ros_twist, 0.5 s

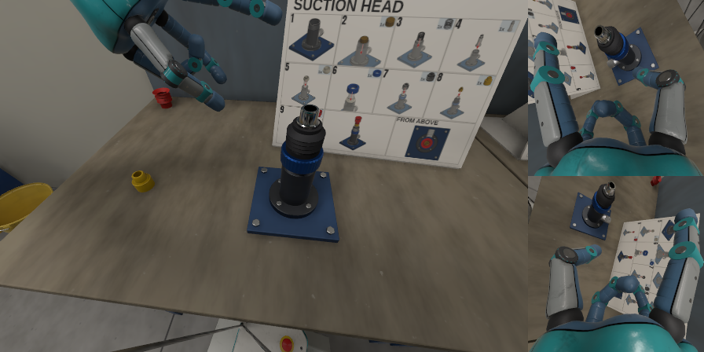R 398 -181 284, 18 68 -71, 97 -25 0, 56, tips 0 -35 123, 87 0 115, 0 34 123, 17 0 79. L 349 135 211, 22 -60 -77, -92 -39 5, 62, tips 0 38 123, 88 0 115, 0 -38 124, 17 0 79. Base. Head 16 48. Camera 152 22 302, 64 18 -74, 27 -96 0

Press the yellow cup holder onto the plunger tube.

right_twist: {linear: {x: 0.000, y: 0.000, z: 0.000}, angular: {x: 0.00, y: 0.00, z: 0.00}}
right_gripper: {position: 0.056}
right_thumb: {thumb_x: 0.000, thumb_y: 0.000, thumb_z: 0.000}
right_index: {index_x: 0.000, index_y: 0.000, index_z: 0.000}
right_middle: {middle_x: 0.000, middle_y: 0.000, middle_z: 0.000}
right_ring: {ring_x: 0.000, ring_y: 0.000, ring_z: 0.000}
left_twist: {linear: {x: -0.017, y: 0.184, z: -0.068}, angular: {x: 0.47, y: 0.29, z: 0.30}}
left_gripper: {position: 0.054}
left_thumb: {thumb_x: 0.000, thumb_y: -0.008, thumb_z: 0.000}
left_index: {index_x: -0.068, index_y: 0.000, index_z: 0.016}
left_middle: {middle_x: 0.000, middle_y: 0.008, middle_z: -0.002}
left_ring: {ring_x: -0.102, ring_y: 0.000, ring_z: 0.088}
cmd_vel: {linear: {x: 0.000, y: 0.000}, angular: {z: 0.000}}
head: {pan: 0.00, tilt: 0.00}
